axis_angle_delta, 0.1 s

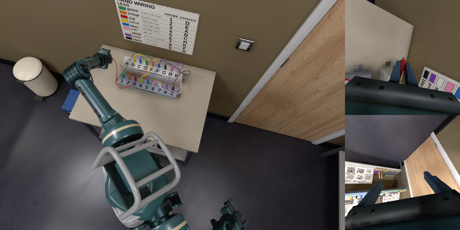R 410 -329 99, 71 0 -71, 0 100 0, 110. L 167 800 137, 36 55 -75, 54 53 65, 12. Base. Camera 95 -113 1344, 19 30 -93, 89 -46 3

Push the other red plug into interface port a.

right position: 0.0 0.0 0.0
left position: 0.9 -0.3 0.7; rotation: -0.58 -0.74 0.34 8.9; gripper: 0.0
base: 0.0 0.0 0.0
